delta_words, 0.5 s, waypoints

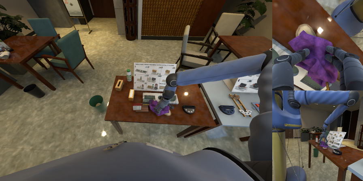R 227 782 366, -1 100 -1, -82 -1 -58, 51, tips 0 -37 176, 15 36 178, -15 36 178. Base. Camera 1586, 0 80 60, 100 0 0

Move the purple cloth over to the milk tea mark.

R left 1 up 52 cw 1 close 2t500502500i500500500m500500500 B500500500
